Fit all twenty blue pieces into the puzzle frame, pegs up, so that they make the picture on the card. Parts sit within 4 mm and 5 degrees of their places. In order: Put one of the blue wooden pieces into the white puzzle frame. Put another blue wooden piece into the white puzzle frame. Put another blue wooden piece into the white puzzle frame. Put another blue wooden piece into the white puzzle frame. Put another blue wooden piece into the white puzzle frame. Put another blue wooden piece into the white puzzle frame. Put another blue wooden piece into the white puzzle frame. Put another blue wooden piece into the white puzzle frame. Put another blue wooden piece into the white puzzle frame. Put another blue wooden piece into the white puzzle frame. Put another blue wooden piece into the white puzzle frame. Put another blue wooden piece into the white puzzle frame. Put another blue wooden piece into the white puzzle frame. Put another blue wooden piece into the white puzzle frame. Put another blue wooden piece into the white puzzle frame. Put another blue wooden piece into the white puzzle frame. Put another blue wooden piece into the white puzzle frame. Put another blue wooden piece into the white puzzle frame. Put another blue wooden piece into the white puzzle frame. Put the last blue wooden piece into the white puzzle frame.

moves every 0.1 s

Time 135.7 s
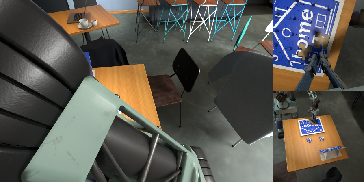C550 R429652300500600500556500417011e474517262

R500501500
R501503501500499500500
R500507500500500500500
R499510500500503500500
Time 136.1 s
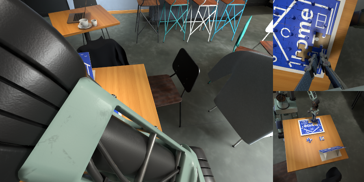C550 R429654300500600500556500417011e473517263

R499508500
R500506500500501500520
R501505500
R501505500
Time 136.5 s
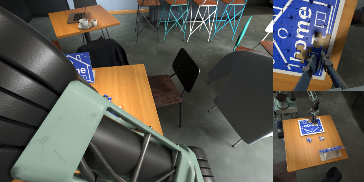C550 R429657300500600500554500416026e471519263

hold
hold
hold
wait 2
R499493500
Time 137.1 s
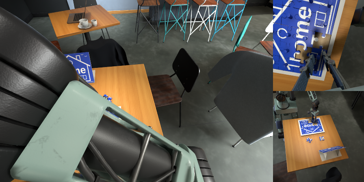C550 R429657300500600500554500416031e470519263

R499485501500499500509
R498477505500496500500
R497475511500492500500
R494481522500484500500
